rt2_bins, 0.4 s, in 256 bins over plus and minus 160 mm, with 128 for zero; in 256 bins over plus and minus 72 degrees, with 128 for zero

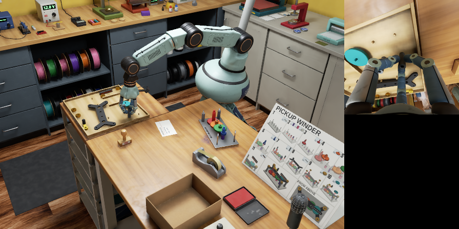R -387 -626 847, -4 -8 -100, 22 -97 7, 11, tips 0 -13 146, 12 7 146, -12 7 146. Base. Camera 481 -1831 1824, -38 74 -56, 89 46 1

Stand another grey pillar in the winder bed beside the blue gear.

0 129 128 137 128 128 128 255 128 128 128 128 128 128 128 128 128 128 128 128
